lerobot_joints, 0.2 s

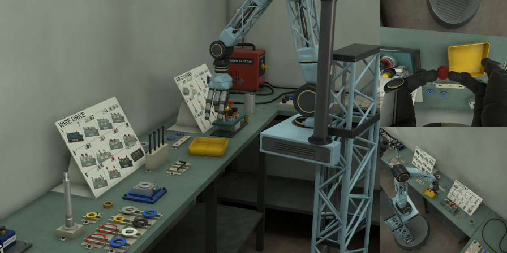R joints -7 6 -5 134 2 40 -103, 485 19 156, 0 1 -100, -24 97 1, 21, tips 0 -25 158, 30 95 176, 0 19 160, -30 95 176. Torso joints 479. Base. Camera -812 2098 809, 55 -78 -28, -82 -57 -1
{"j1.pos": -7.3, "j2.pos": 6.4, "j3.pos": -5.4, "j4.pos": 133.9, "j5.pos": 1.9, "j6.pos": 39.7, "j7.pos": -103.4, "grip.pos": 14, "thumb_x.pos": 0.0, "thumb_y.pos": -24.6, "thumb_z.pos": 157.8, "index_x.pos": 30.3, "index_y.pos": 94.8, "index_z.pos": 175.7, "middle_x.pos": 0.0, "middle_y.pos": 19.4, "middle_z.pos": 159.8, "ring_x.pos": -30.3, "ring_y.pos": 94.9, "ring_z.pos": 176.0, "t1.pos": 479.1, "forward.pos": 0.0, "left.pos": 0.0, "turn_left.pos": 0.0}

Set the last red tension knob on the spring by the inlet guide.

{"j1.pos": -2.2, "j2.pos": 9.3, "j3.pos": -6.0, "j4.pos": 130.2, "j5.pos": 1.3, "j6.pos": 40.4, "j7.pos": -121.1, "grip.pos": 4, "thumb_x.pos": 0.0, "thumb_y.pos": -11.1, "thumb_z.pos": 150.8, "index_x.pos": 30.3, "index_y.pos": 94.9, "index_z.pos": 175.6, "middle_x.pos": 0.0, "middle_y.pos": -2.5, "middle_z.pos": 147.4, "ring_x.pos": -30.3, "ring_y.pos": 94.8, "ring_z.pos": 176.1, "t1.pos": 479.1, "forward.pos": 0.0, "left.pos": -0.2, "turn_left.pos": 0.0}
